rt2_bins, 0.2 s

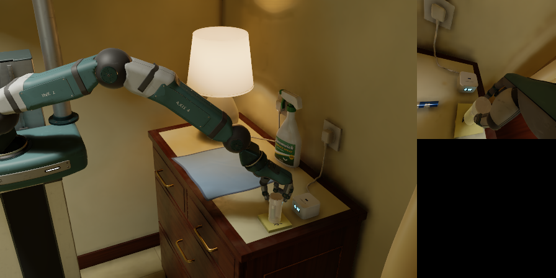R 370 676 95, -13 10 -99, 63 78 0, 22, tips 14 21 124, 16 71 125, 7 45 63. Camera 1211 74 828, -80 37 -47, 42 91 -1

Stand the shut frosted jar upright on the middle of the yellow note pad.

0 128 128 128 128 128 128 232 126 115 130 127 141 131 128 128 128
